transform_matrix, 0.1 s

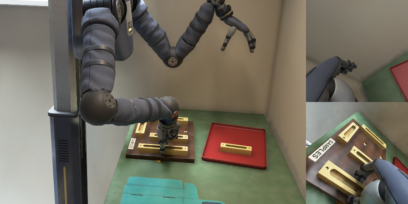R 268 -135 34, 1 -1 -100, 0 100 -1, 30, tips 15 24 124, 24 69 125, 6 69 125, -11 42 56, -22 42 51. L 541 222 331, 0 0 -100, -100 0 0, 96, tips 15 12 123, 21 -106 124, 4 -106 125, -13 -107 122, -28 -104 102. Camera 318 -1409 683, -7 93 -35, 100 8 4
right matrix: -1.000 -0.002 0.009 0.268 -0.002 1.000 -0.008 -0.135 -0.009 -0.008 -1.000 0.034; gripper: 0.030; thumb: 0.015 0.024 0.124; index: 0.024 0.069 0.125; middle: 0.006 0.069 0.125; ring: -0.011 0.042 0.056; little: -0.022 0.042 0.051
left matrix: 0.000 -1.000 0.000 0.541 -1.000 0.000 0.000 0.222 0.000 0.000 -1.000 0.331; gripper: 0.096; thumb: 0.015 0.012 0.123; index: 0.021 -0.106 0.124; middle: 0.004 -0.106 0.125; ring: -0.013 -0.107 0.122; little: -0.028 -0.104 0.102

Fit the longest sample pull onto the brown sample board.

right gripper: 0.034; thumb: 0.015 0.021 0.124; index: 0.024 0.071 0.125; middle: 0.006 0.072 0.125; ring: -0.011 0.043 0.056; little: -0.021 0.041 0.051
left matrix: 0.000 -1.000 -0.001 0.542 -1.000 0.000 0.000 0.222 0.000 0.001 -1.000 0.331
